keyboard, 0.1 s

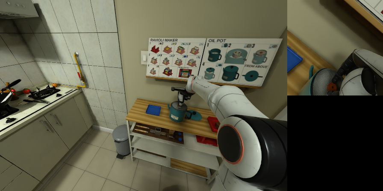R 294 477 627, 1 100 3, 19 -4 98, 10, tips 21 45 177, 22 88 178, 9 64 89, -15 61 80, -32 59 72. Camera 1419, 0 53 85, 100 0 0

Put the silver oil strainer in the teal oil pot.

> f2 x10
